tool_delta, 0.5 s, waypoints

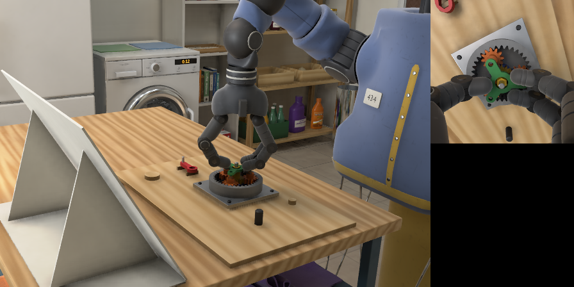R 56 386 1026, 0 100 1, 100 0 8, 21, tips 0 -25 159, 15 19 160, -15 19 160. Camera 450, 1 31 95, 100 -3 0

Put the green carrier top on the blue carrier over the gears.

R500500505500500500486t500506497i500496498m500496498
